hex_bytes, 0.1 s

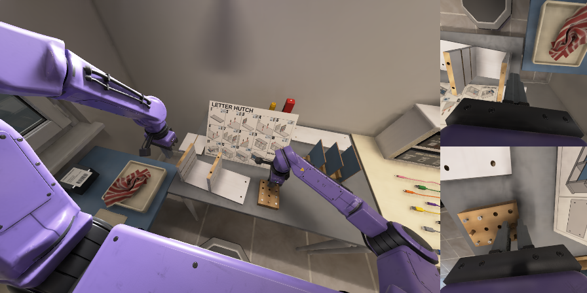R 239 649 291, 0 100 0, 27 0 96, 18. L -202 478 335, 0 100 0, -93 0 36, 0. Base. Head 14 52. Camera 697, 0 79 62, 100 0 0

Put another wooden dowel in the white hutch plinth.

8007FC7FB800800800FFF800800800800800800FFF800800800800800
